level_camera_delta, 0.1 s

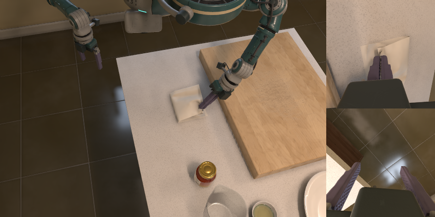R -276 947 791, 0 100 0, -85 0 52, 77. L 182 980 604, -48 87 -13, -84 -49 -24, 2. Camera 1029, 2 86 52, 100 -2 0

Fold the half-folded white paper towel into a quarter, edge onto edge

L500501500500500500498
